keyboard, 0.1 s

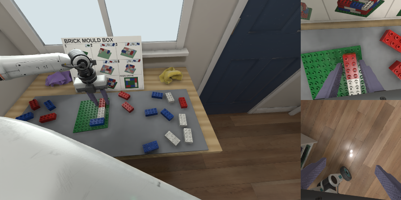R 539 410 -77, 0 100 0, 39 0 -92, 128. L -262 497 384, 0 100 0, 99 0 17, 45. Base. Head 22 51. Camera 531, 0 78 63, 100 0 0

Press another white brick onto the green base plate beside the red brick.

L> d4 r14
